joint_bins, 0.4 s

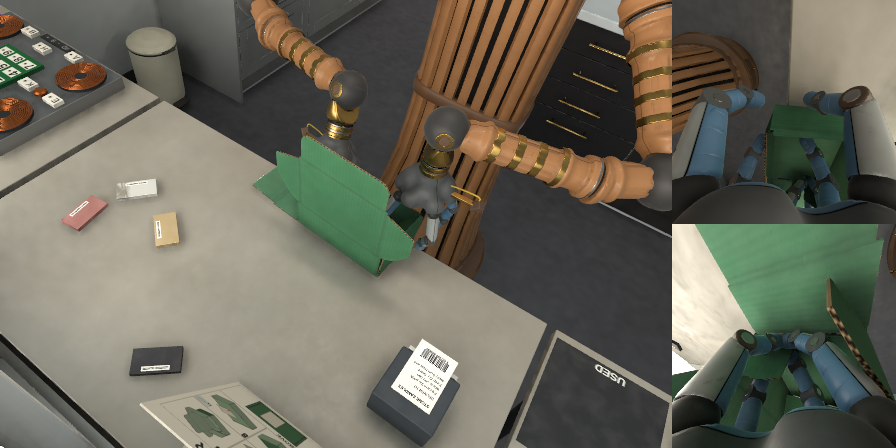R joints 54 55 -111 120 28 -79 -41, 596 -96 21, 41 9 -91, -40 91 -9, 2, tips 0 -12 177, 9 -3 177, -2 9 178, -12 0 178. L joints 49 57 -100 118 56 -98 -64, 531 122 55, -1 1 -100, 69 72 1, 81, tips 0 50 179, 50 0 179, 0 -51 179, -52 -1 179. Torso joints 464. Base. Camera 1225 288 871, -56 -29 -78, -57 82 10

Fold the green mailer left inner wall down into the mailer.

128 128 128 128 128 128 128 0 128 128 128 128 128 128 128 128 128 128 128 128 123 129 126 119 130 122 129 106 128 128 128 128 128 128 128 128 128 128 128 128 128 128 128 128
